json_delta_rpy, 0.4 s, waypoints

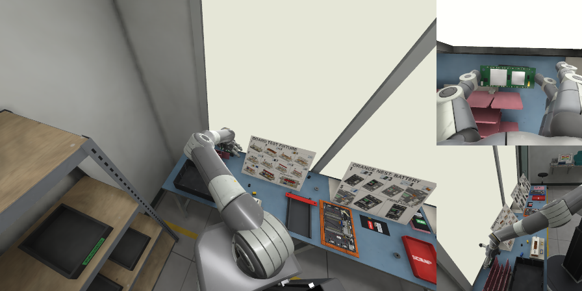R 772 -176 73, 32 -19 -93, -62 -79 -6, 112, tips 0 -72 176, 30 100 174, 0 64 178, -30 101 174. Base. Camera 15 135 1062, 62 -19 -76, -29 -96 0

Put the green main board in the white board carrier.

{"arm": {"position": {"x": -22.9, "y": 27.8, "z": 80.0}, "rotation": {"roll": 8.1, "pitch": -8.1, "yaw": 3.3}, "grip": 0.64, "thumb": {"thumb_x": 0.0, "thumb_y": 13.8, "thumb_z": 1.0}, "index": {"index_x": 0.0, "index_y": -5.0, "index_z": 2.0}, "middle": {"middle_x": 0.0, "middle_y": -19.4, "middle_z": 0.1}, "ring": {"ring_x": 0.0, "ring_y": -5.4, "ring_z": 1.7}}}
